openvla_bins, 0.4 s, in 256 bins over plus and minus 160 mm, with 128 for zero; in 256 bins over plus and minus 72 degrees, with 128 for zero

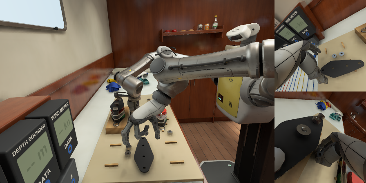R -24 133 900, 6 95 32, -2 -32 95, 18, tips 16 32 134, 26 65 136, 7 67 135, -11 44 66. L 18 165 555, 4 95 31, 95 -13 27, 95, tips 10 4 134, 25 -107 135, 7 -106 135, -11 -43 71. Base. Camera 1269, -6 -95 -32

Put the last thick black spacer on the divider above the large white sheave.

152 113 107 127 104 120 8 128 128 128 128 128 128 128 128 128 128 129 125 128 128 128 128 128 128 234 128 128 128 128 128 128 128 128 128 128 128 128 128 128 128
